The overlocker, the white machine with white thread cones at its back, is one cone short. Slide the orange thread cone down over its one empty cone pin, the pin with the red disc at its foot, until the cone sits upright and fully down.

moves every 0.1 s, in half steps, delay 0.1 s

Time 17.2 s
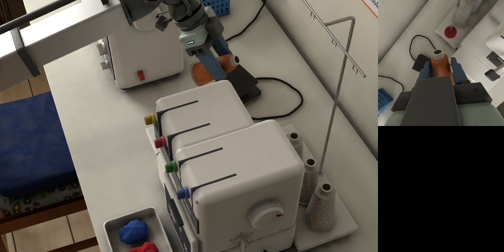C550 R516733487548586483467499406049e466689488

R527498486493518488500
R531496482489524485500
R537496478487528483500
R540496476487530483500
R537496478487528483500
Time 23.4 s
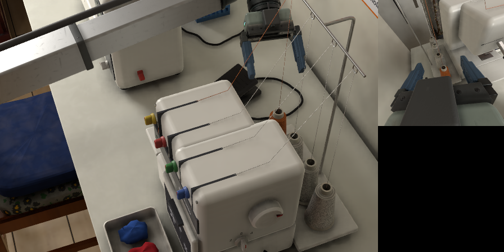C550 R542722472512543411401500486094e512700514

hold
hold
hold
hold
hold
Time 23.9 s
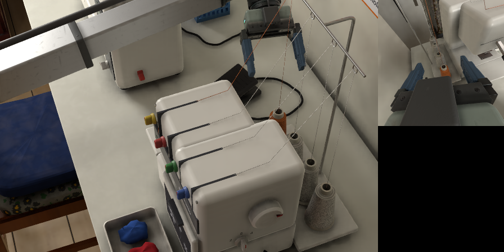C550 R542722473512544411401500486094e512700514

hold
hold
hold
hold
hold
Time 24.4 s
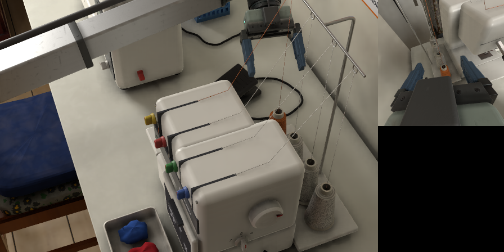C550 R542722473512544411401500486094e512700514

done
